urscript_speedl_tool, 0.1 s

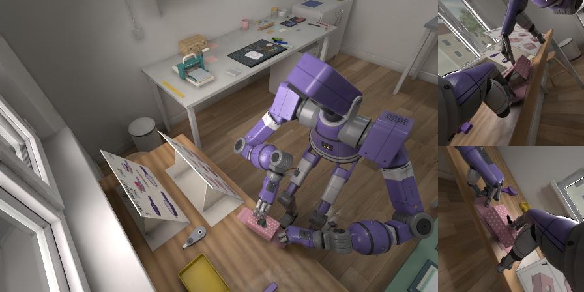R 112 942 522, -28 96 0, -34 -10 -93, 96, tips 15 -9 124, 21 103 125, 4 102 125, -13 103 121. L 174 991 395, -51 86 8, 81 50 -30, 0, tips 21 -44 80, 17 -50 125, 6 -44 74, -10 -40 66. Base. Camera 1001, -6 73 69, 100 9 0

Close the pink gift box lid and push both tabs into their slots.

speedl(in_tool([0.000, 0.000, 0.000, 0.00, 0.00, 0.00]), a=5) # right
rq_move(0) # right
set_thumb([0.000, 0.000, 0.000]) # right
set_index([0.000, 0.000, 0.000]) # right
set_middle([0.000, 0.000, 0.000]) # right
set_ring([0.000, 0.000, 0.000]) # right
speedl(in_tool([0.000, 0.000, 0.000, 0.00, 0.00, 0.00]), a=5) # left
rq_move(255) # left
set_thumb([0.000, 0.000, 0.000]) # left
set_index([0.000, 0.000, 0.000]) # left
set_middle([0.000, 0.000, 0.000]) # left
set_ring([0.000, 0.000, 0.000]) # left
set_base([0.000, 0.000, 0.00])
